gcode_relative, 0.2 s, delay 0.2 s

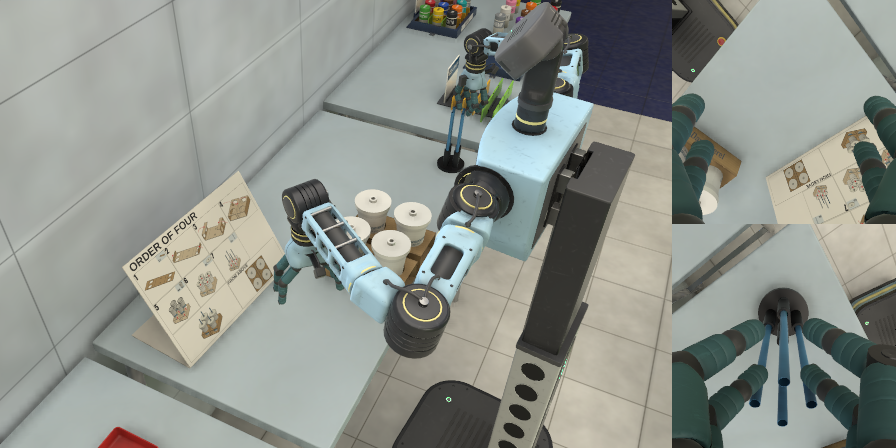R 388 -603 209, 0 0 -100, -89 46 0, 24, tips 18 -20 131, 19 20 131, -19 20 131, -19 -20 131. L 321 400 335, 0 0 -100, 64 77 0, 105, tips 18 60 131, 19 -60 131, -19 -60 131, -19 61 131. Base. Camera -219 1170 1325, 39 -64 -66, -85 -53 0

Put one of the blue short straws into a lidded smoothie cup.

T1 G91 G1 X-0.3 Y0.1 Z-0.1 A0.0 B0.0 C0.0 S22.5
T1 M100 (thumb) 0.0 2.7 -0.5
T1 M100 (index) 0.0 -2.7 0.0
T1 M100 (middle) 0.0 -2.9 -0.1
T1 M100 (ring) 0.0 3.1 -0.1
T2 G91 G1 X0.0 Y0.0 Z0.0 A0.0 B0.0 C0.0 S104.4
